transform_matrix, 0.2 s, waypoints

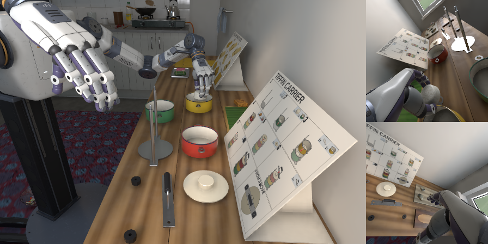R 567 -313 328, 0 0 -100, 100 0 0, 96, tips 15 -12 123, 21 106 124, 4 106 125, -13 107 122, -28 104 102. L 552 315 109, 7 -7 -99, -67 74 -10, 48, tips 15 -14 125, 24 -76 125, 6 -77 125, -9 -41 62, -21 -40 56. Base. Camera 867 -585 473, -35 81 -47, 91 41 1
right matrix: 0.000 1.000 0.000 0.567 1.000 0.000 0.001 -0.313 0.001 0.000 -1.000 0.328; gripper: 0.096; thumb: 0.015 -0.012 0.123; index: 0.021 0.106 0.124; middle: 0.004 0.106 0.125; ring: -0.013 0.107 0.122; little: -0.028 0.104 0.102
left matrix: -0.741 -0.668 0.073 0.552 -0.672 0.737 -0.072 0.315 -0.006 -0.102 -0.995 0.109; gripper: 0.048; thumb: 0.015 -0.014 0.125; index: 0.024 -0.076 0.125; middle: 0.006 -0.077 0.125; ring: -0.009 -0.041 0.062; little: -0.021 -0.040 0.056
base: 0.000 0.000 0.000

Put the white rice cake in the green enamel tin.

right matrix: 0.000 1.000 0.000 0.567 1.000 0.000 0.000 -0.313 0.000 0.000 -1.000 0.328
left matrix: -0.876 -0.479 0.050 0.455 -0.482 0.871 -0.094 0.256 0.002 -0.107 -0.994 0.111; gripper: 0.033; thumb: 0.015 -0.017 0.125; index: 0.024 -0.075 0.125; middle: 0.006 -0.075 0.125; ring: -0.010 -0.041 0.062
